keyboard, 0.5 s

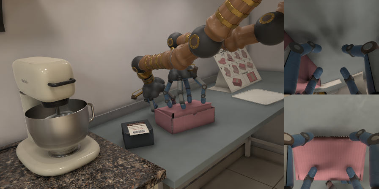R 175 374 1123, 10 98 -19, -94 15 31, 133, tips 0 -75 179, 74 0 179, 0 78 179, -77 0 179. L 77 434 1281, 37 87 34, -83 14 54, 80, tips 0 50 179, 49 0 179, 0 -50 179, -49 0 179. Base. Camera 1351, -2 27 96, 100 8 0

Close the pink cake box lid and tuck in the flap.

R> a1 f1 w11 k1 x39 thumb 0 16 0 index -14 0 0 middle 0 -17 0 ring 18 0 0
